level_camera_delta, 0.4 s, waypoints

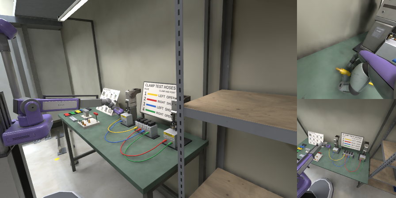R -314 576 1615, 19 93 33, 87 0 -50, 11, tips 17 27 104, 17 69 106, 6 36 86, -8 31 78, -18 32 71. Base. Camera 586, -1 24 97, 100 6 0

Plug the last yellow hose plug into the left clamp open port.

R501516502500500500499t500500500i501500500m500500500r500499499l500500500 B500500500
